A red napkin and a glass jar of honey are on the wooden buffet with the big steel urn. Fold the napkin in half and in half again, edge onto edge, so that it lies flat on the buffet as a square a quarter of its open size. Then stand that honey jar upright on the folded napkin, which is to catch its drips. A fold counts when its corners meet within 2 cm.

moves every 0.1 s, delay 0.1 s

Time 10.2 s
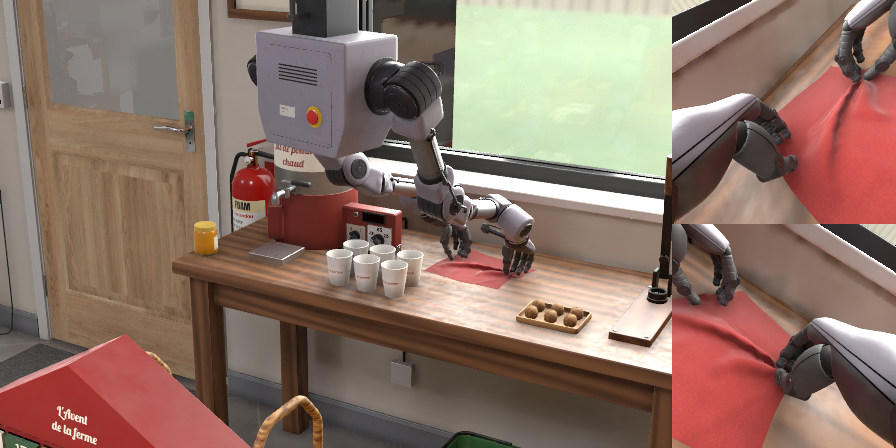C518 R617754912486598513545495589006t516540621i522559623m505563624r488564622l469562609e560677833 L586754945513598485410505458029t516474624i523429625m505430625r487429622l467429609e505674892

Rt499495502r500495500 Lt499504501m500498500
Rt500496501l500498500 Lt499504501
Rm500499500r500496500l500498500 L497504498t499505501m500498500
Lt499506501
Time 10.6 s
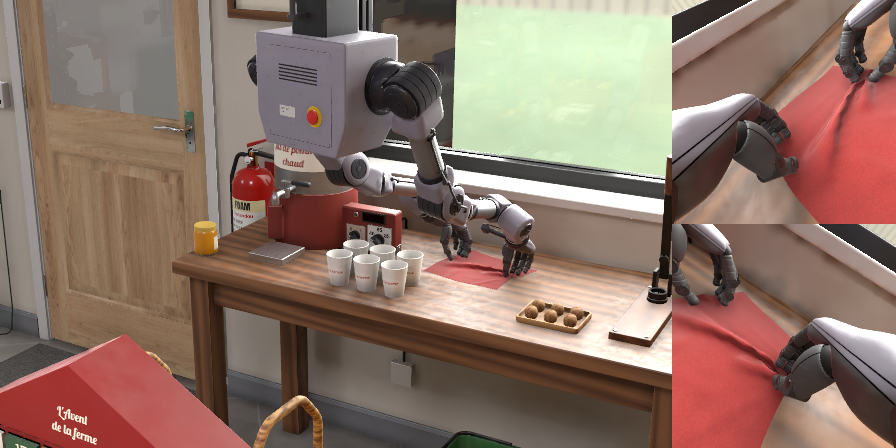C518 R617754912486598513545495589013t515534623i522561625m505563625r488560622l469559609e560677833 L586754945513598485410505457031t516475624i523429625m505429625r487430622l467429609e506674892

Rt500499500i500501500 Lm500501500r500499500
Rt499499501 Lt498506501
Rt499498501 L497503498t498509500i500498500m500498500r500497500l499497500
Ri500501501 L498500499t498510500r500497500
L499497499501501500500m500498500l500498500
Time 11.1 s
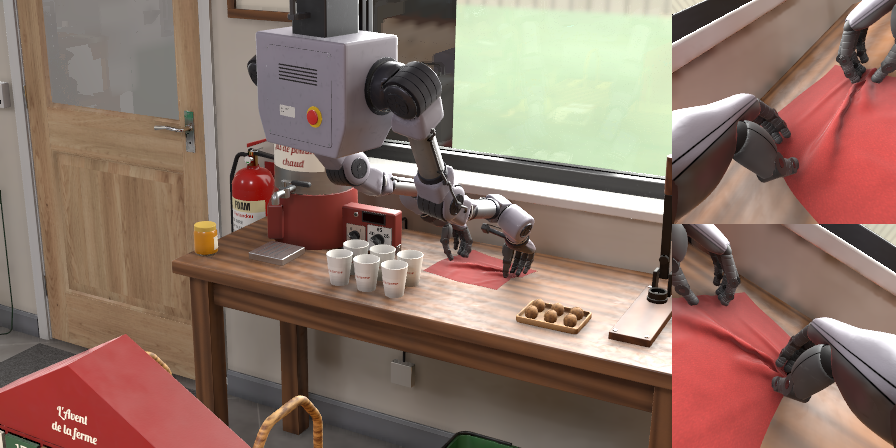C518 R617754912486598513545495589015t515531624i522561625m505562625r488558622l470558609e560677833 L586754945512598485410505457035t515478624i523428625m505428625r487428622l467427609e506674893

L499496498t499509500i500496500m500496500r500496500l499496500
Ri500499500r500498500l500499500 L498496496500502500500t500505500i501493500m500493500r499493500l499493500
L497498496499503500500t501505500i501490500m500490500r499490500l498491500
L497499495499503500500t501504500i501491500m500491500r499491500l498492500
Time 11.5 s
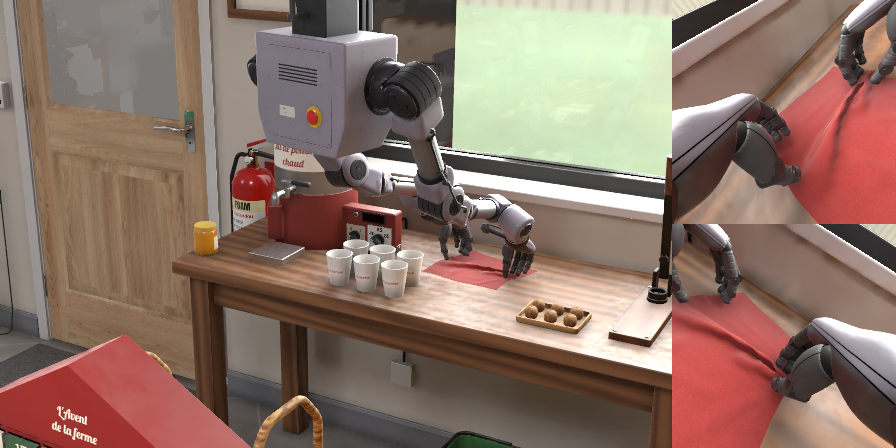C518 R617754911486598513545495589016t515531624i522562625m505562625r488558622l470558609e560677833 L586753944512598485409505459051t514488624i523423625m505422625r486422622l465421610e505675891

L497500495500503501500
L497501494500503501500
L498500495500503500500
L498500496499503500500
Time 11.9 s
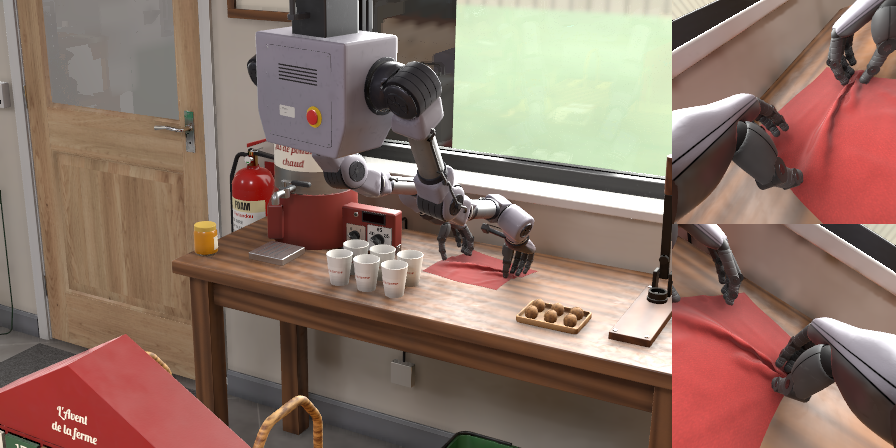C518 R617754911486598513545495589015t515531624i522561625m505562625r488557622l470557609e560677833 L585753942511598484407504463061t515491624i524415625m505415625r486415622l464414610e504675890

L497500496499503501500
L497501496500503501500
L498503497
L499506498
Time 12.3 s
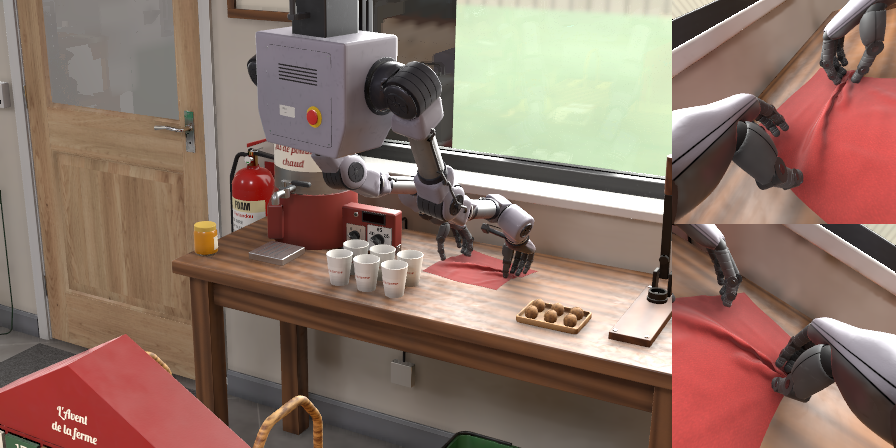C518 R617754911486598513545495589015t515531624i522561625m505562625r488557622l470557609e560677833 L584753941509598484406503467062t515491624i524415625m505415625r486415622l464414610e504676890

L499506500
L499506499
hold
Lt500497500i500502500m500502500r500502500l500502500
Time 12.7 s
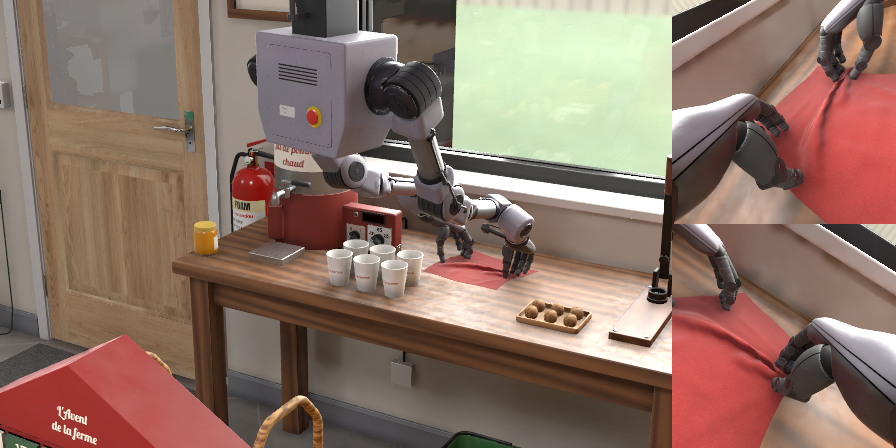C518 R617754911486598513545495589015t515531624i522561625m505562625r488557622l470557609e560677833 L584754941509598484406504467063t515492624i524415625m505415625r486415622l464414610e504675891

L497503498t500494500m500501500r500505500l501505500
L496503497t500488500i500505500m500502500r501506500l501506500
L495503497t501477497i499511499m500505499
L496503497500500499500t502466493i499517498m500509499r500503500l501503500
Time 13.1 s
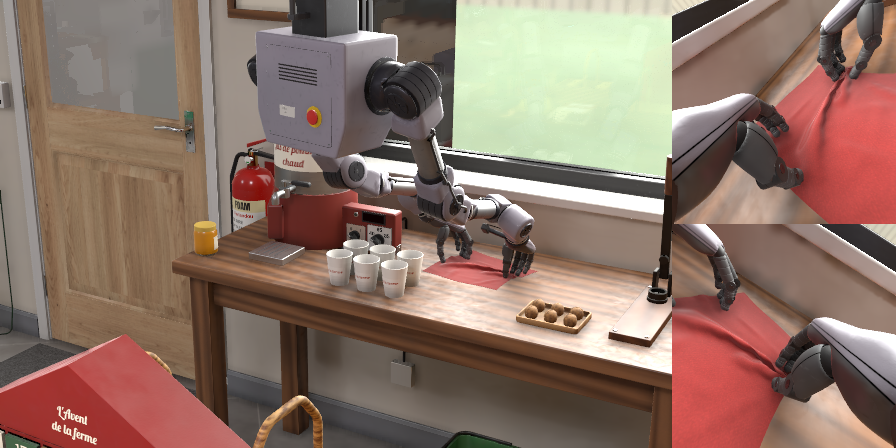C518 R617754911486598513545495589015t515531624i522561625m505562625r488557622l470557609e560677833 L583754941509598484406503467049t516483624i523421625m505417625r486420622l465420610e503676890

L496502497t502466490i498519497m500512498r500505500l501504500
L495502497t501480494i499514498m500511499r501509500l501507500
L495502497t500497500i500506499m500509499r501511500l502509500
L495502497t499508505i500500501m500505501r501511500l502509500
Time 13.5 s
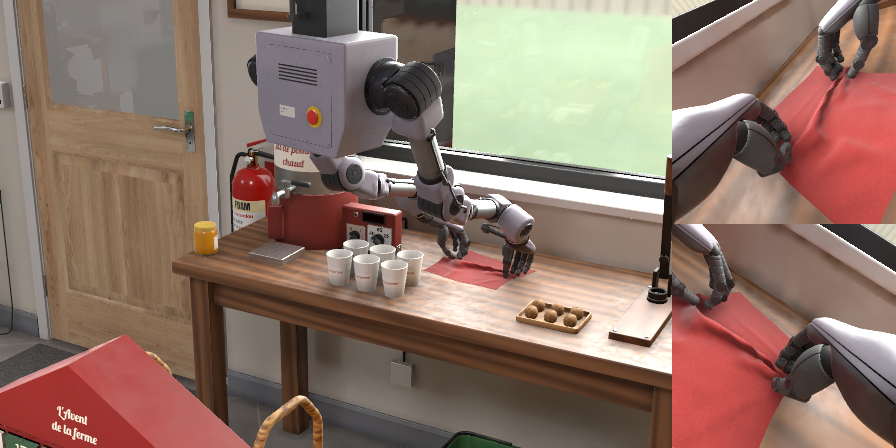C518 R617754911486598513545495589015t515531624i522561625m505562625r488557622l470557609e560677833 L582754941510598484406504467002t517452616i522439622m505430623r487425622l466426610e502677889

L496502498500500500500t499510505m500503501r501510500l502508500
Lt499509504i500498502r501508500l501506500
Lt499507503r501506500l501504500
L498503499499500500500t499506502i500499501r500504500l501503500
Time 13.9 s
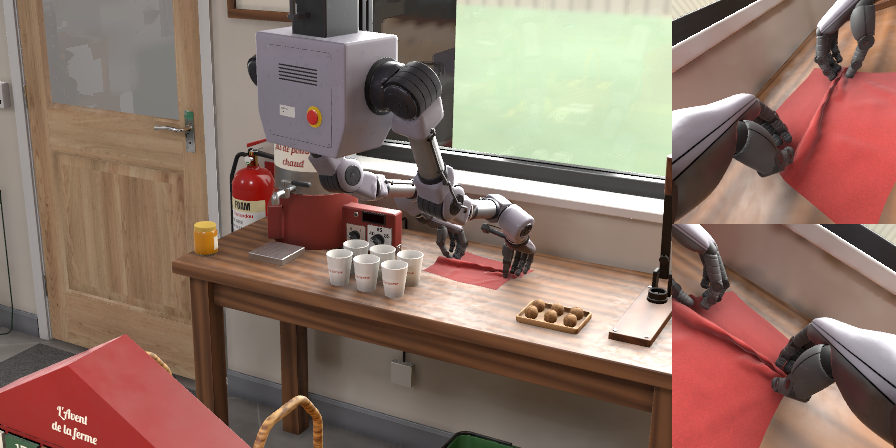C518 R617754911486598513545495589015t515531624i522561625m505562625r488556622l470557609e560677833 L582754940511598484406505467013t516463622i522437624m505434624r488435622l468436610e501677889

Lm500501501r500504499
Lt500503501l500502500
Lt500503501i500499501
Lr500503500
hold
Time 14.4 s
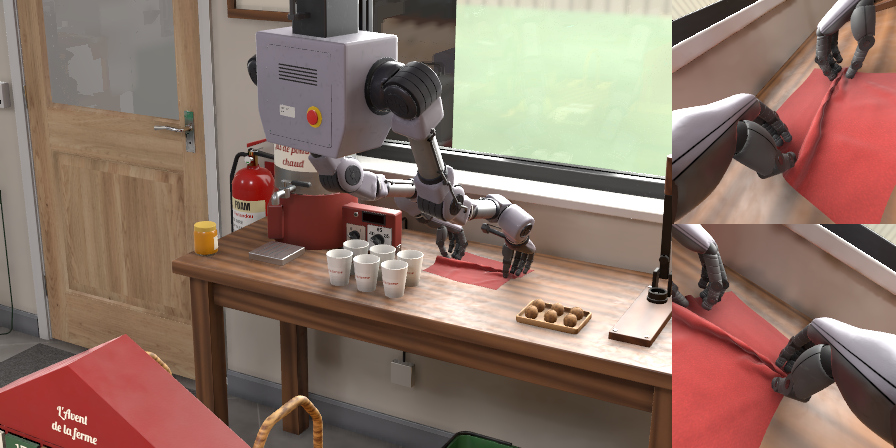C518 R617754911486598513545495589015t515531624i522561625m505562625r488556622l470557609e560677833 L582754940511598484406505468019t515469624i522436626m505434625r488440622l469439610e501677889

Ll500501500
Lr500501500
L499502499t500501500r500499500l500499500
L500502501t500502500i500499499r500497500l499496500
L502502502t500506500i500495499m500496500r499491500l498491500
L502502503t499503501i500498500m500499501r499494500l499495500
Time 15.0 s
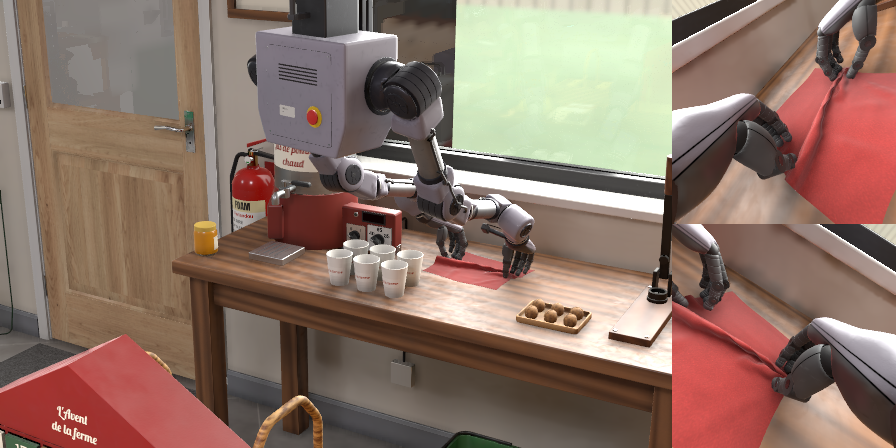C518 R617754911486598513545495589015t515531624i522561625m505562625r488557622l470557609e560677833 L583754941511598484406505468021t516471624i522435625m505435625r488437621l468435610e502676890

L503502503t499506501i500496501m500495501r499492500l499494500
L503502503l500498500
L503503503t498507500i500496500m500493500r500495500l499496500
L502503503t498502500i500500499m500497500r500501500l500500499
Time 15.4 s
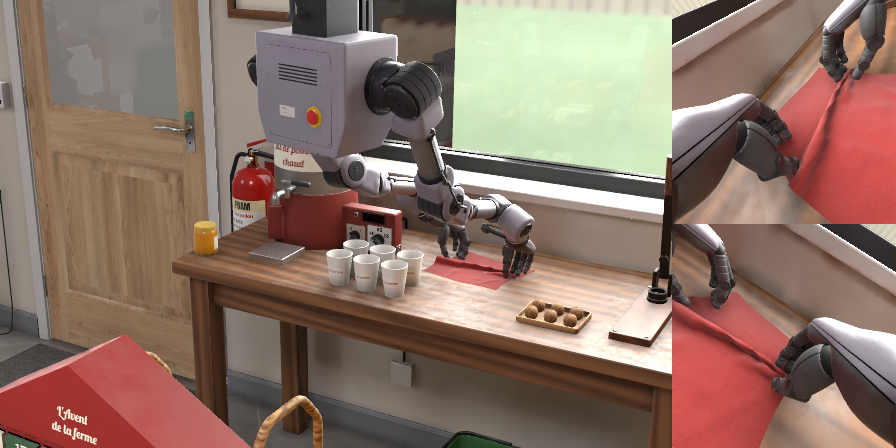C518 R617754911486598513545495589015t515531624i522561625m505562625r488556622l470557609e560677833 L584754943511598483406505467032t517477625i522431626m505430625r487429621l467430610e504674893

L501503502t497504500i500498500m500496500r500499500l499497500
L501502502m500499500
L500499500t497505499i500495500m500497500r500496500l499495500
L499494500t497503499i500498500m500500499r500498500l500499500
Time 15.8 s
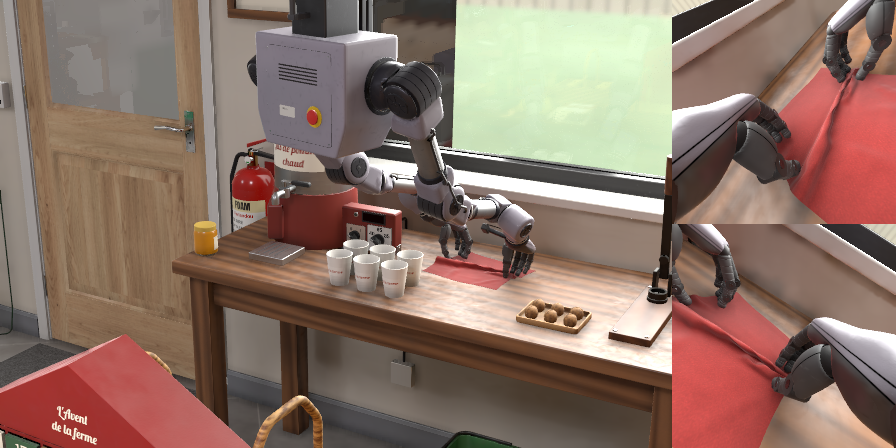C518 R617754911486598513545495589015t515531624i522561625m505562625r488556622l470557609e560677833 L585754944510598483406504467038t515481625i523428626m505427625r487428621l466427610e505673894

L499489499t499504500i500496500m500497500r500496500l499496500
L500486499t501504500i501493500m500494500r499494500l499494500
L499490497500500501500t501507500i501490500m500491500r499491500l499493500
L497495495t501509500i501489500m500489500r499489500l498490500
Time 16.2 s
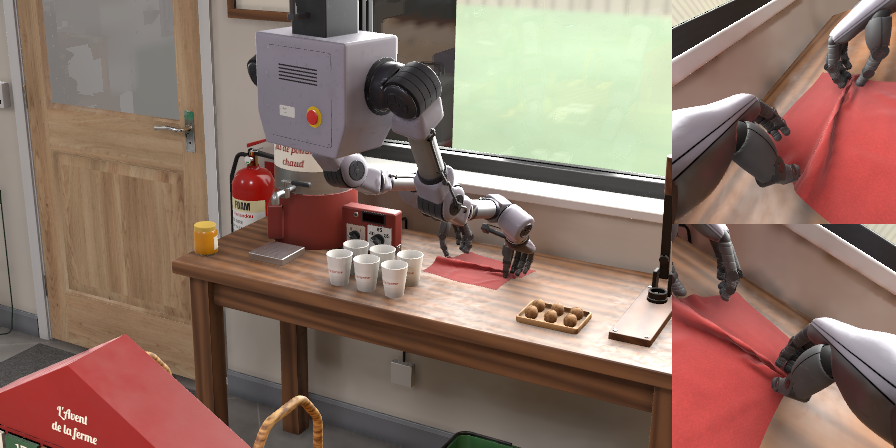C518 R617754911486598513545495589015t515531624i522561625m505562625r488556622l470557609e560677833 L585749943510598484406504467051t515486624i523421626m505421625r486421621l465420610e504675891

L496499494499500501500t500509500i501491500m500491500r499491500l498492500
L496500494
L497500496l500498500
L497501496r500499500
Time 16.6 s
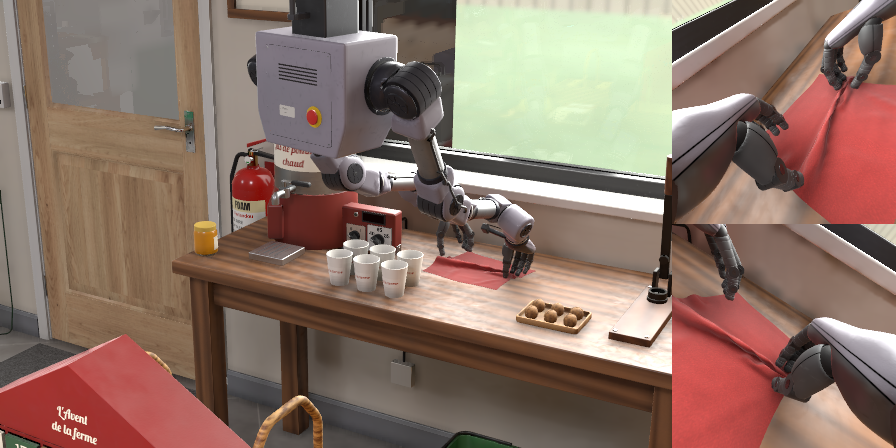C518 R617754911486598513545495589015t515531624i522561625m505562625r488556622l470557609e560677833 L584749941509598483406503467068t514495624i524412626m505412625r486412621l463412609e503676889

hold
hold
L500500500
hold
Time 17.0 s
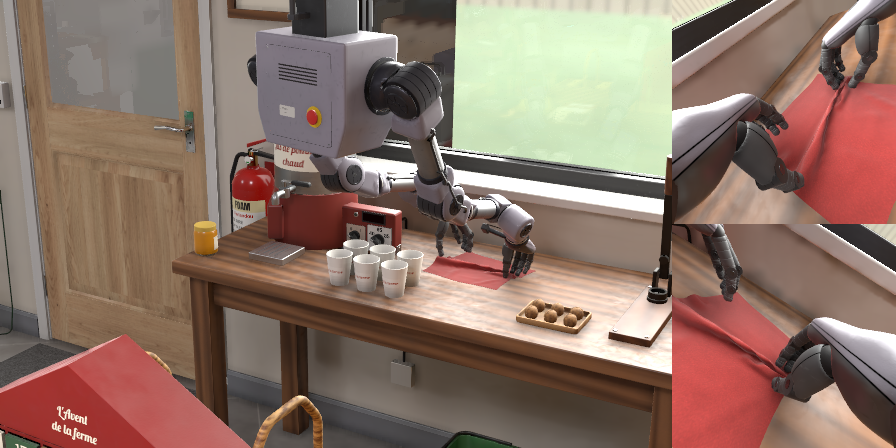C518 R617754911486598513545495589015t515531624i522561625m505562625r488556622l470557609e560677833 L584749941509598483406503467068t514495624i524412626m505412625r486412622l463413610e503677888

hold
hold
L498501499
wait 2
L499500499
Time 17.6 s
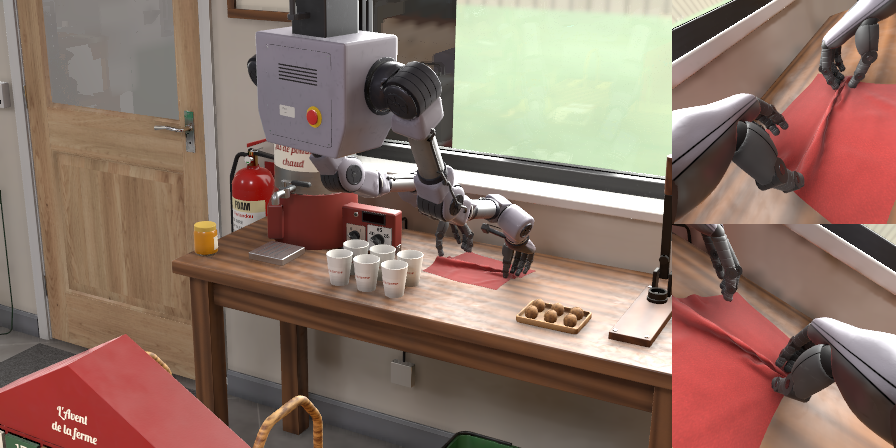C518 R617754911486598513545495589015t515531624i522561625m505562625r488556622l470557609e560677833 L583749941509598483406503467068t514495624i524412626m505412625r486412622l463413610e502677888

hold
hold
R499501499 L496504495500501500500t501496500i500503500m500503500r500503500l500502500
R500498499i500501500m500501501r500503500l499503500 L492507491500502500500t501495500i500502500m500501500
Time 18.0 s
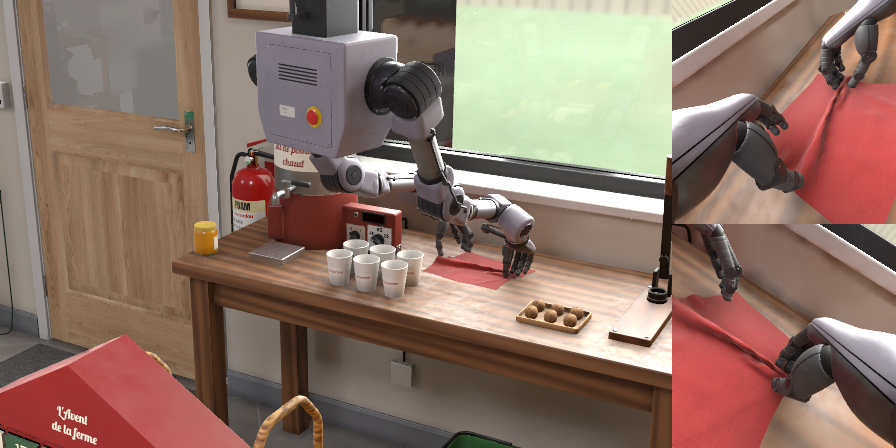C518 R617754911485598513545495589015t515531624i522561625m505562625r488556622l470557609e560677833 L583749940509598483405503468067t515495624i524412625m505412625r486412622l464413610e502677888

R499496498501500500500t500496500i500505500m500504501r500504500l498509500 L493509492t501488500i500505500m500503500
R498496497502500499500i501505500m500505500r499509500l498509500 L497508497t500499500i500501500m500501500
R498498497m500504500r499509500l498507500 L500506501
R498500497i500502500 L500505500
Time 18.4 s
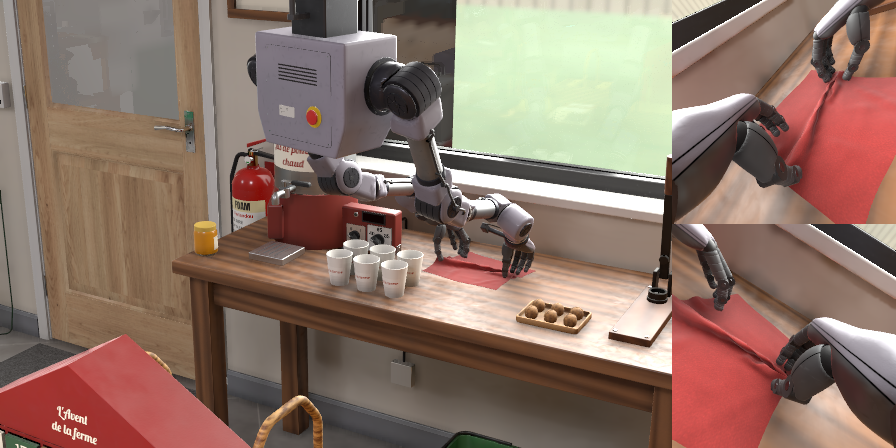C518 R617753910486598514545494589024t515527624i522566625m505567625r488566622l468567609e559678831 L581753938509598483405503469060t515490624i524415625m505415625r486415622l465418611e501678887

R499502498 L501504500
R499503499 L500505500
R500504500 L500505500
R500505500 L500504500t500498500i500502500m500502500r500502500l499495498
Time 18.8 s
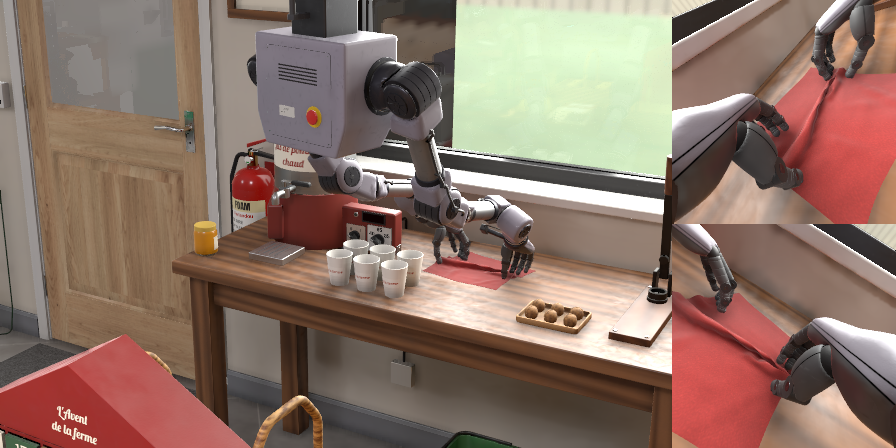C518 R616754910486598514545494589024t515527624i522567625m505567625r487567622l468568609e558678831 L581754938509598483405503469062t515491624i524415625m505415625r486415622l465418611e501677888

L499503499t500497500i500501500m500501500r500505500l500499498
L497503498t500487500i500506500m500503500r500505500l500502498
L495503498t501472496i499513499m500507499r500504500l501504499
L495503498t503460490i498520497m500511498r500503500l501503499
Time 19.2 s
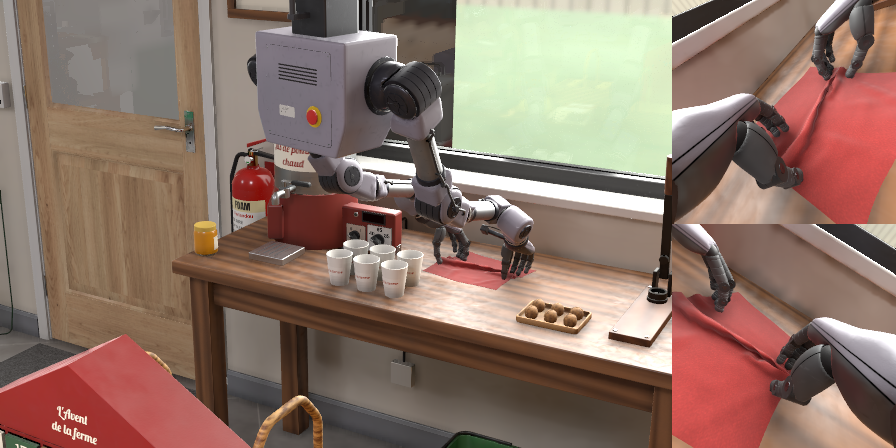C518 R617754910486598514545494589025t516527624i522567625m505567625r487567622l468568609e559678831 L581754938509598483405503469048t516482624i523421625m505418625r486419622l465420609e501678888

L496503498500500499500t503465489i499519496m500513498r500505500l501504500
L495502497t501484496i499512498m500511499r501509500l501507500
L495502497500500500500t499503503i500503500m500507500r501512500l502509500
L496502497t498510506m500504501r501508500l502509500
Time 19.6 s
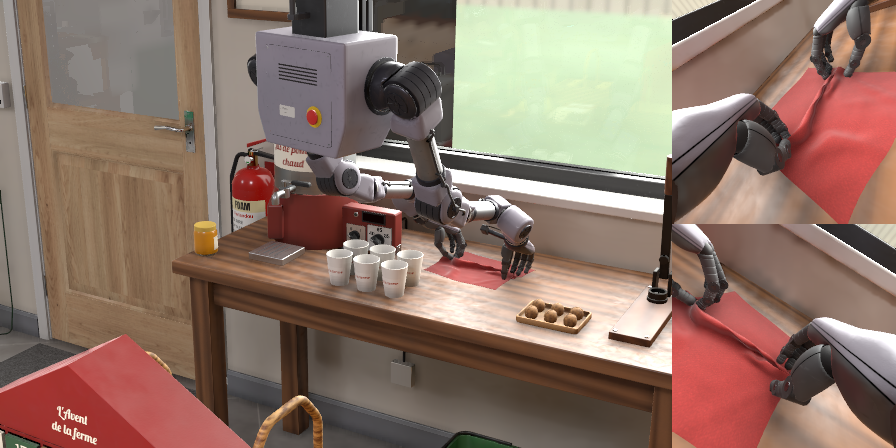C518 R617754910486598514545494589025t516527624i522567625m505567625r487567622l468568609e559678831 L579755938510598484405505469002t517452617i522439623m505432623r487426622l466427609e499679886

L496502497t498512505i500497501m500500501r501506500l501504500
Rt498501500 L496502497500500500500t499515504i500494502m500499501r500502500
L496502497t499516503i501493502m500497501r500501500l500498500
L496502497500500499500t499510503i500497502m500501501r500503500l500501500
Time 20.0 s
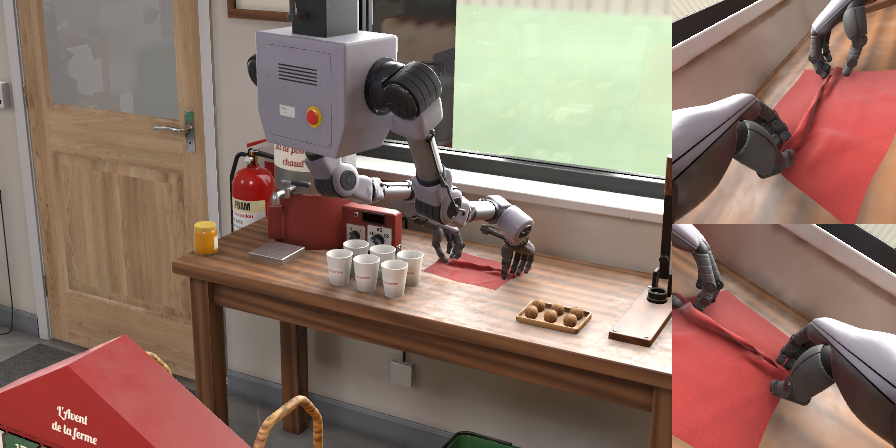C518 R617754910486598514545494589025t515526624i522567625m505567625r487567622l468568609e559678831 L579755937511598484405505469022t516469623i522433625m505432625r487430622l467431609e498680885

L496502496l500501500
Rt499502500i500498500m500498500r500498500l500498500 L496502496t500497500i500502500m500501500l501503500
R498503498501500500500t500504500m500499500r500495500l501496500 L496503496t501485496i499509498m500504499r500504500l501505500
Rt501514497i499493498m500496499r501494500l501495500 L496503496500500499500t502476492i499514496m500507498r500505500l501505500
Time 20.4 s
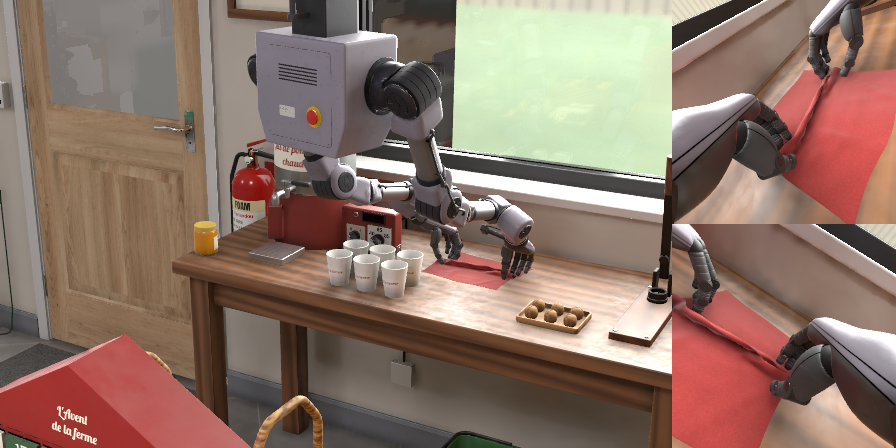C518 R617754910486598514545494589024t515527624i522565625m505566625r488566622l468566609e559678831 L578755937511598484405506469018t515467623i522435625m505433625r487433622l468434609e497681884

R497503497501500499500t502526491i499487496m500493497r500495500l501495500 L497502496500500498500t504470486i499517494m500509497
R496503497502500499500t504534484i499482493m500490496r500496500 L496502497t503477489i499513495m500508497r500505500l501503500
R495502496t503526487i499486495m500491497r500497500l501497500 L496502497500500498500i499513495m500506498r500504500l501503500
R496502496502500500500t503519490i499487495r500497500 L496502496500500498500i499514495r500504500
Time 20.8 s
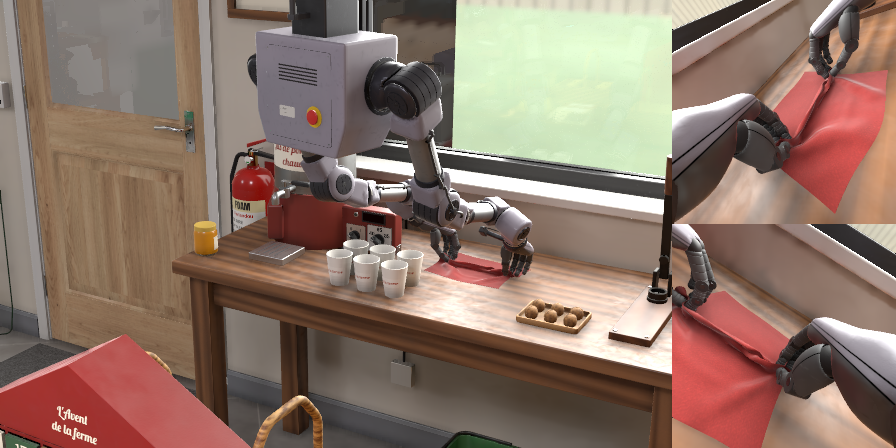C518 R616754909487598516545491589000t516546619i521558623m505560623r488560622l469561609e557679829 L577755936514598485405509469000t515451618i522440624m505441623r488438622l469438609e495682882

R496502497502500499500t503519491i499486495m500493498l500498500 L496502496500500498500t504482491i499516494m500506499r500504500l501503500
R497502496502500499500t503520490i499484494m500492498r500497500l501497500 L496502497500500498500t504482490
R497502496m500492497 L496502497t504481490i499518493m500507498r500504500l501503500
R497502497501500500500t503521489i499482493m500491497r500497500l501497500 L496502497
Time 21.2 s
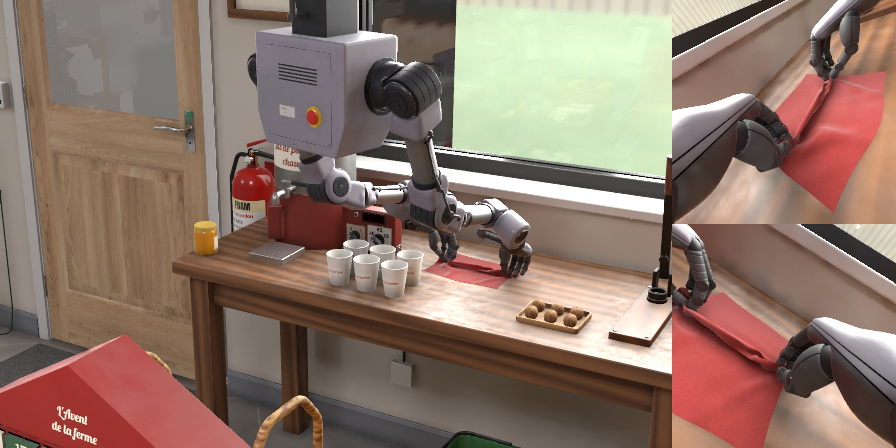C518 R615754908489598519545488589000t516547620i522559624m505559624r488557621l470557609e555681827 L576755935517597486406512469000t515450619i522440625m505441624r488441622l470442609e493683881

Rm500490496r500497500 L497502497500500500500t504481489i498519493m500507497
R498502498t504522488 Lt504480489m500508497r500503500l500501500
Ri498481492r500498500l500499500 Ll500501500
Rm500490496r500498500l500499500 Li498520492r500503500l500501500
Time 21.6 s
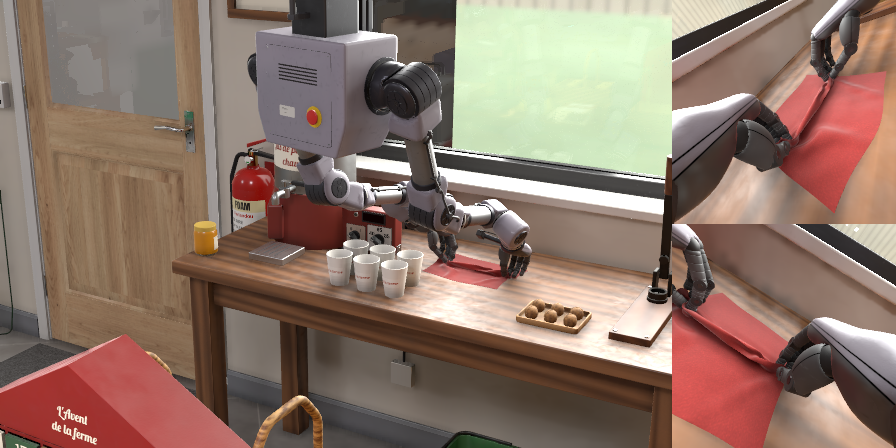C518 R615754908489597519545487589000t516546620i521558625m505558625r489554622l470555609e555681827 L576754935517597486406513469000t515451619i522440625m505442624r488444622l470444609e492683880

Rt504523487l500499500 Lt504479488m500509497r500503499l500502500
Ri498480492r500498500l500499500
Rm500490496l500499500
Rt504524487r500498500 L499501499t503487493i499515494m500506497r500501500l500498500
Rm500489496r500498500l500499500 L499499500500500500500t501502501i499507498m500502499r500498500l499496500
Rt504525486i498480491r500498500l500499500 L499497500500500501500t500517505i500497500m500495501r500496500l499495500
Ri498479491m500489495r500498500l500499500 L499496500499500502500t500523505i501493500m500491501r499492499l498491500
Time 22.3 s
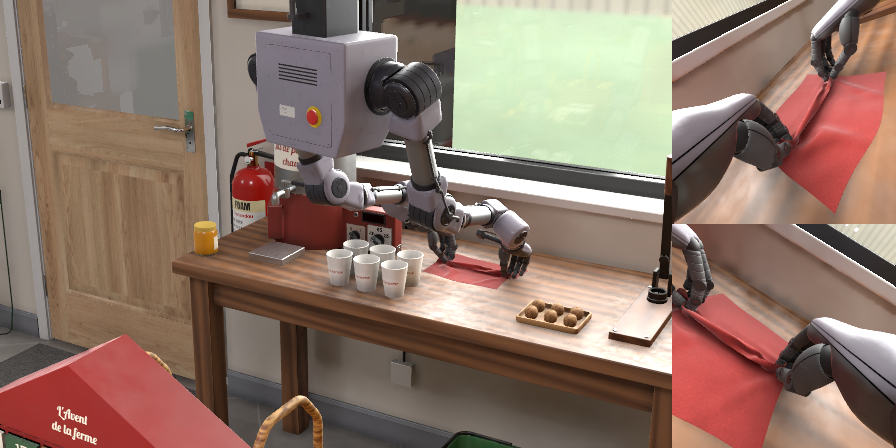C518 R615754908489597519545487589000t516546621i521558625m505558625r489553622l471554609e555681827 L575754935517598486406512470000t515455621i521441625m505442624r488442622l470442609e492683880

Rl500499500 L501497502499500503500t500524504i501491500m500490501r499491500l498491500
L501498504498500503500t500510501i501495500m500495500
Rt504526486l500499500 L500499506498501503500t500502500m500499500
Rm500489495r500499500 L500500506499501503500
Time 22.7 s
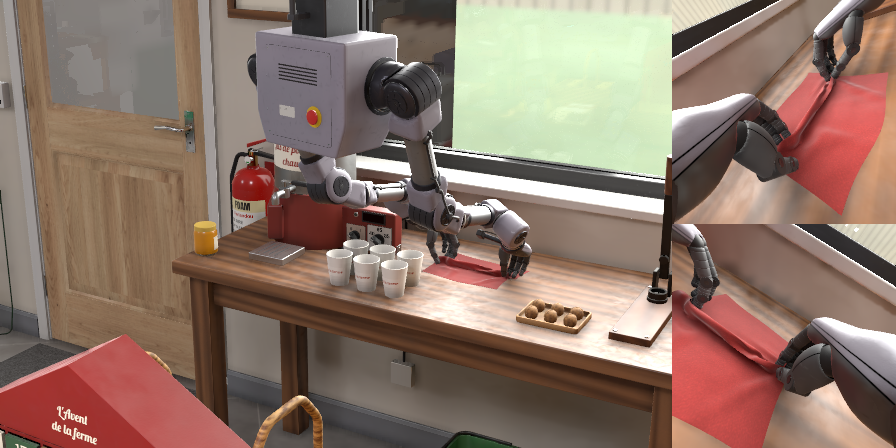C518 R615754908489597519545487589000t516546621i521558625m505557625r489552622l471553609e555681827 L575753936513598484405508470027t515475625i522433625m505433625r488434622l468433609e494682882

L500503503t500498500
Rr500498500 L500505500500500501500
Rt504526485i498478490m500488495 L499506499
Rl500499500 L500505500t500497500m500502500r500502500l500502500
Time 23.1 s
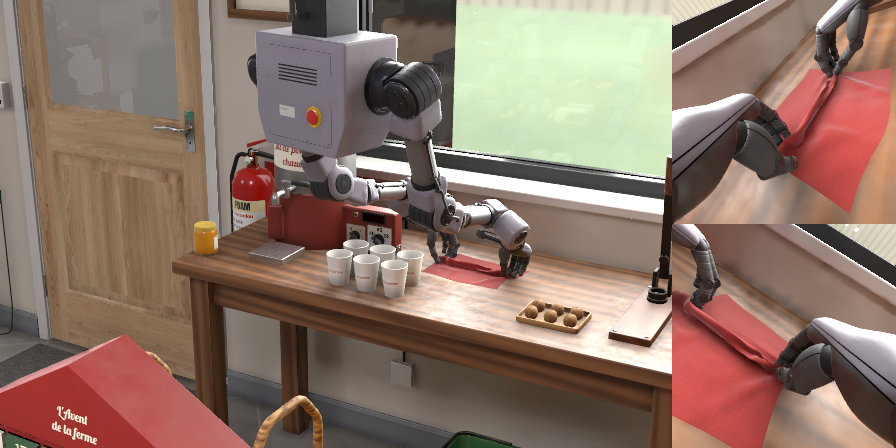C518 R615754908489597519545487589000t516546621i521558626m505557625r489551622l471552609e555681827 L576754937511598484405506470025t515473625i522433625m505433625r488434622l468433609e495681884

Lt500498500m500501500r500503500l501503500
L501504499t500489497i500504499m500503499r500505500l501505500
L501504499500500499500t501476492i499512497m500506498
L502503499500500498500t503466484i499517494m500509496
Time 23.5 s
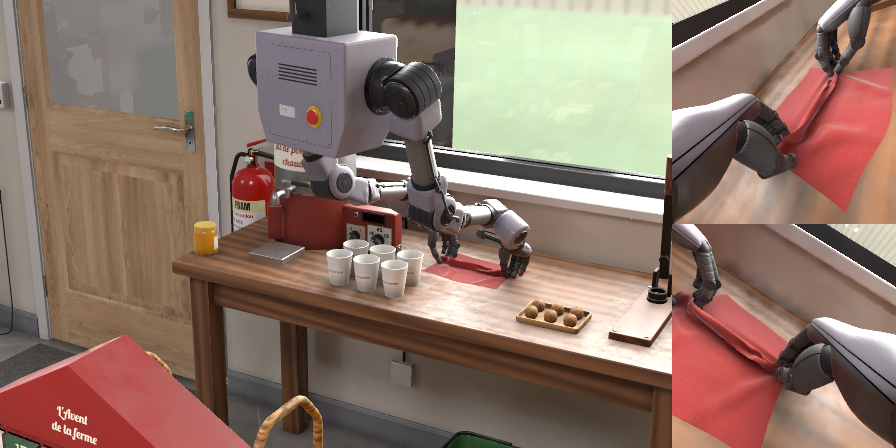C518 R615754908489597519545487589000t516546621i521558626m505557625r489551622l471551609e555681827 L576755938511598484405506470010t516462622i522438624m505437624r488439621l469437609e496681885

L501503499500500498500t503472487i499515495m500509497r500501500l500502500
L501503499501500498500t503481490i499513495r500502500l501503500
L501502499501500498500r500501501
L501502499500500498500t503482491i499516495m500507498r500501501l501503500
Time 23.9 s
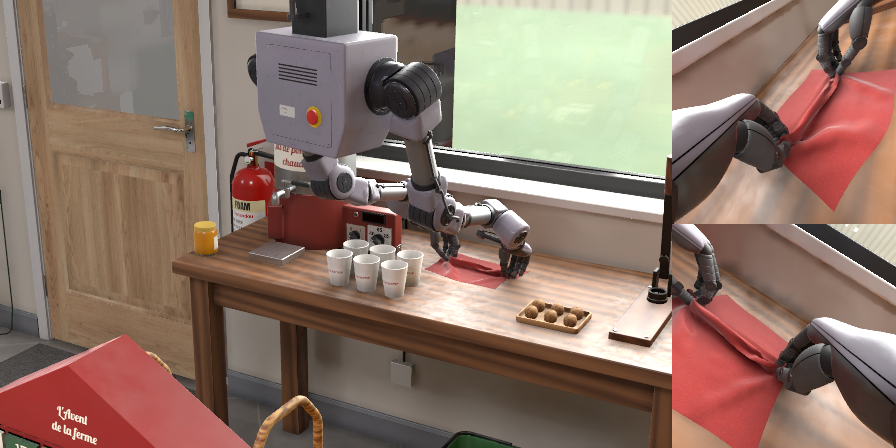C518 R615754908489597519545487589000t516546621i521558626m505557626r489551622l471551609e555681827 L577755938514598485405509470000t516451618i522440624m505441623r488442621l469440609e496681885

L501502499500500498500t503482490i499516494r500501501
L501502499500500498500t503481490i499517494m500508498r500501501l500502500
L501502499500500498500i499518493m500509497r500501501l500502500
Lt503480489
